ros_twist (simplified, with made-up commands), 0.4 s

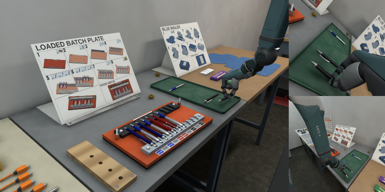R -30 -399 45, -5 1 -100, -19 -98 0, 0, tips 15 36 125, 16 57 126, 6 44 69. Base. Camera 930 -78 460, -69 -58 -42, -66 75 5

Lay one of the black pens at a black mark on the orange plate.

twist: {linear: {x: 0.115, y: -0.027, z: 0.081}, angular: {x: 0.18, y: -0.51, z: -0.47}}
gripper: {position: 0.000}
thumb: {thumb_x: 0.000, thumb_y: 0.000, thumb_z: 0.000}
index: {index_x: 0.000, index_y: 0.000, index_z: 0.000}
middle: {middle_x: 0.000, middle_y: 0.000, middle_z: 0.000}
cmd_vel: {linear: {x: 0.000, y: 0.000}, angular: {z: 0.000}}
